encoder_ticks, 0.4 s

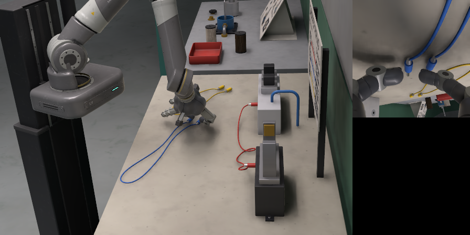R joints -53 43 -31 133 75 65 104, 356 307 23, -17 56 -81, -99 -7 16, 21, tips 0 -24 158, 30 124 157, 0 21 160, -30 121 160. Torso joints 798. Base. Camera 1384 -1234 962, -53 72 -45, 83 55 -8
1446,2534,1697,3557,2905,2782,3234,21,0,-24,158,30,124,157,0,21,160,-30,121,160,798,0,0,2048

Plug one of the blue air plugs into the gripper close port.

1455,2558,1708,3550,2926,2784,3212,21,0,-24,158,30,125,157,0,22,160,-30,125,157,798,0,0,2048
